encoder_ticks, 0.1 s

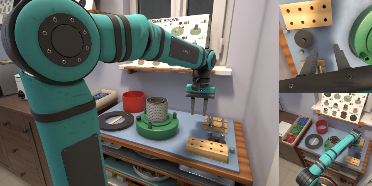R joints 7 -8 111 -2 79 -26, 562 -64 150, -4 -2 -100, -33 94 -1, 36. Camera -87 -268 449, 73 61 -31, 63 -78 -3
2124,1963,3307,2030,2945,1757,36

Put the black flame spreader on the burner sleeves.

2191,1988,3322,2045,2884,1803,36
